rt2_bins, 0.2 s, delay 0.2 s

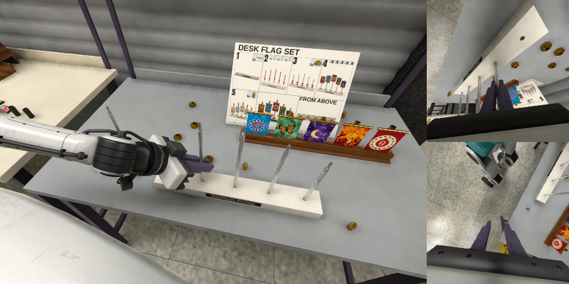R 300 -361 338, 0 1 -100, 87 50 0, 38. L 426 186 104, 62 -36 -70, 51 86 1, 9. Base. Head 25 48. Camera 142 33 557, 61 28 -74, 42 -91 0

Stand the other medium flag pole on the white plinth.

0 128 128 128 128 128 128 179 129 127 127 128 128 128 255 128 128 128 128 128
